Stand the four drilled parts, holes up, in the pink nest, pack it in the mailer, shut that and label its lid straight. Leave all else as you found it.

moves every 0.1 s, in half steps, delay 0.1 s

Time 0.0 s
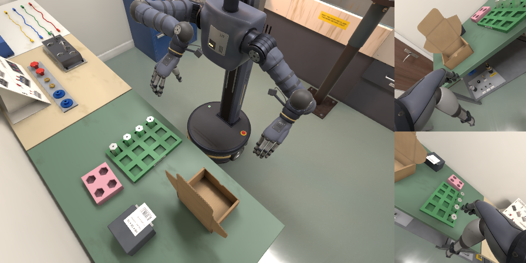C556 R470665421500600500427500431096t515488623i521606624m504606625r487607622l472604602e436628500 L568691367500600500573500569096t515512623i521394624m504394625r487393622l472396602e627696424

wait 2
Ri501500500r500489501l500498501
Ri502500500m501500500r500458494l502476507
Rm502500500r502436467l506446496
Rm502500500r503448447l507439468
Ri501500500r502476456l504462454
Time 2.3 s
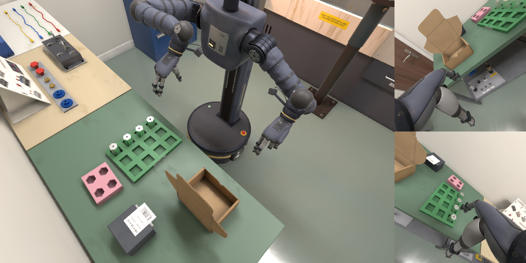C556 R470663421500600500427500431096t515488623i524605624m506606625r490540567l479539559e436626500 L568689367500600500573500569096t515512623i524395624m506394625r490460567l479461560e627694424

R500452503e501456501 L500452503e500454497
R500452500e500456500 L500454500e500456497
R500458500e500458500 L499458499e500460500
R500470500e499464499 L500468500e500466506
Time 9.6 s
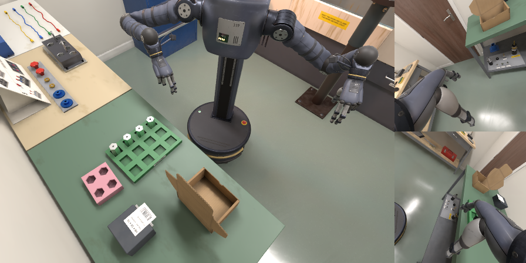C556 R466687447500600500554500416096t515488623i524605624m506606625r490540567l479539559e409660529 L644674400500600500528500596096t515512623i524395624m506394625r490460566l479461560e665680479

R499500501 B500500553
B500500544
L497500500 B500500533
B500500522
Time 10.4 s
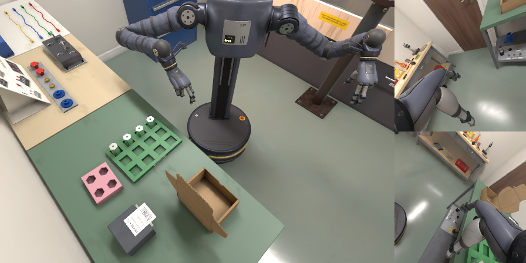C556 R483687432500600500571500429096t515488623i524605624m506606625r490540567l479539559e410660500 L667674422500600500507500600096t515512623i524395624m506394625r490460566l479461560e672680504

L500504492 B540500499
B550500499
B557500500
B561500500
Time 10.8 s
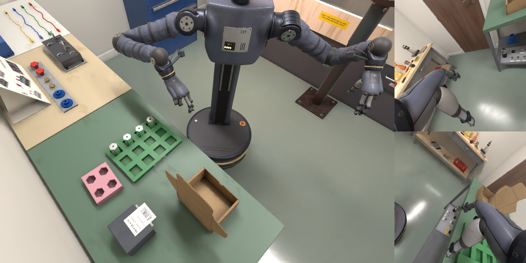C556 R482687415500600500570500429096t515488623i524605624m506606625r490540567l479539559e409660485 L666674406500600500507500600096t515512623i524395624m506394625r490460566l479461560e671680487

R500500500 B562500500
B561500500
B558500500
B552500500
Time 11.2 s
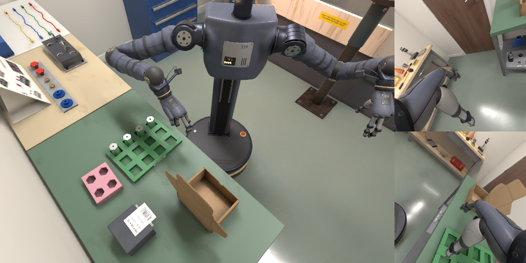C556 R480687388500600500570500429096t515488623i524605624m506606625r490540567l479539559e407660458 L664674378500600500507500600096t515512623i524395624m506394625r490460566l479461560e669679460

B543500500
B532500500
B520500500
B508500499
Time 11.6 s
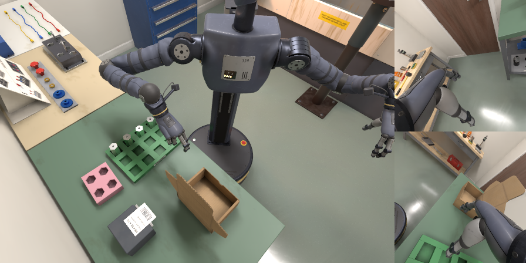C556 R478688368500600501571501429096t515488623i524605624m506606625r490540567l479539559e405660439 L663674359500600501507499600096t515512623i524395624m506394625r490460566l479461560e667679441

B501500492
B499500479
L497498500 B499500463
R496502498 B500500450
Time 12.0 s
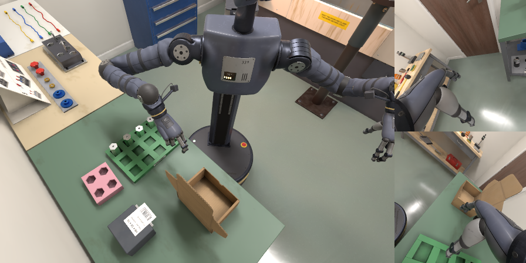C556 R476687369500600500569500427096t515488623i524605624m506606625r490540567l479539559e405660440 L660674354500600500510500599096t515512623i524395624m506394625r490460566l479461560e667679435

L496500496 B500500440
B500500434
R500498503 B500500429
B500500428
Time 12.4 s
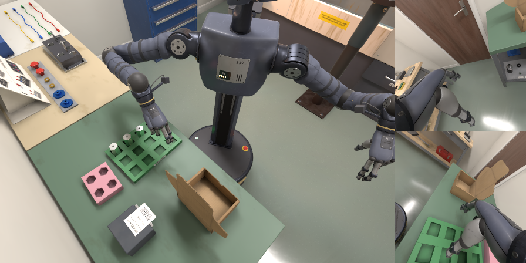C556 R461687382500600500555500416096t515488623i524605624m506606625r490540567l479539559e404659465 L640674335500600500527500596096t515512623i524395624m506394625r490460566l479461560e661679414

B500500429
B500500435
B500500442
B500500453
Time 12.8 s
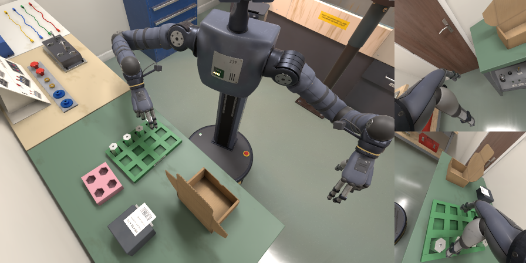C556 R447687401500600500536500407096t515488623i524605624m506606625r490540567l479539559e409659494 L611674317500600500547500588096t515512623i524395624m506394625r490460566l479461560e649679390

B500500465
R501500499 B500500479
L503500500
R501500499 L504500502
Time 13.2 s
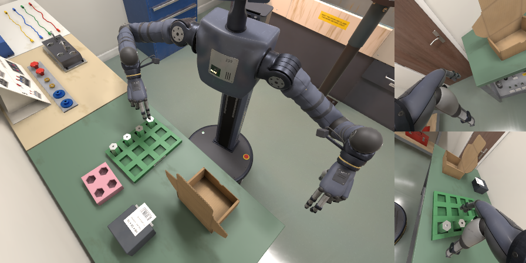C556 R441687411500600500526500403096t515488623i524605624m506606625r490540567l479539559e414659509 L596674310500600500556500583096t515512623i524395624m506394625r490460566l479461560e641679378

R501500499
hold
hold
R509534492500498500500t500501501i500497501m500498500
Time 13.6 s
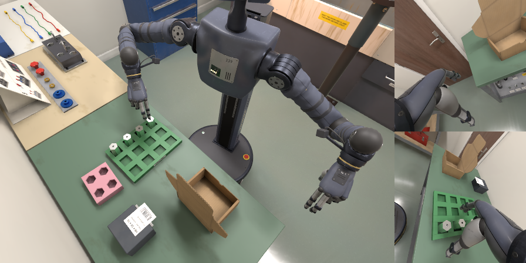C556 R441687412500600500525500403096t515488623i524605624m506606625r490540567l479539559e413660508 L595674310500600500557500582096t515512623i524395624m506394625r490460566l479461560e641679378

R517566487t500510501i500487501m500490500
R515562489499498499500t500511501i500485501m500488500
R504542496t500515501i500488500m500488500
R500522500t500513500i500490500m500488500
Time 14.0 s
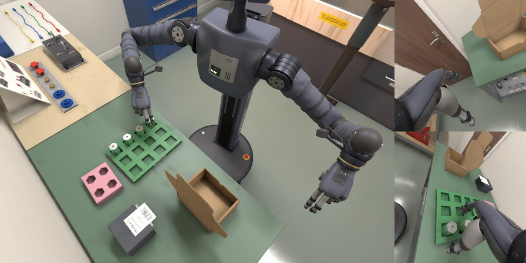C556 R444696410500600500526500403090t515494624i524597626m506600625r490540567l479539559e415666507 L595674310500600500557500582096t515512623i524395624m506394625r490460566l479461560e641679378

Rt500513500i500489500m500488500
Rt500506500i500495500m500488500
Rt500505500i500496500m500495500
Rt499500500i500499500m501500500
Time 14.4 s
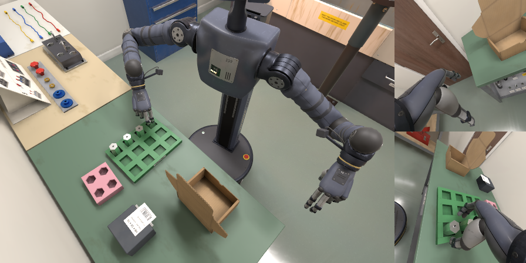C556 R444700409500600500527500404057t515510624i524582626m506583625r490540567l479539559e416666508 L595674310500600500557500582096t515512623i524395624m506394625r490460566l479461560e641679378

Rt500505500i500496500m500499500r500500498l500500499
Rt501515499i499492499m500493499r500500497l500500498
R500508500t500506500i500493500m500492500r500500499l500500501
R500520500t500511500i500488500m500488500r500500501l500500501
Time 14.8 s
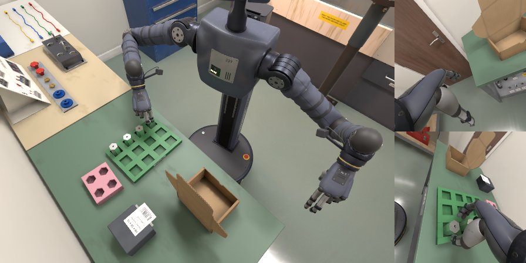C556 R444700409500600500526500404042t515519624i523576625m506578625r490540565l479539558e416666508 L595674310500600500557500582096t515512623i524395624m506394625r490460566l479461560e641679378

R500530500500498500500t499509500i501489500m500489500
R500532500t500503499i500498499m500498499
R500524500t501507498i499497499m500497499r500500498l501500498
R500514500t501509498r500500497
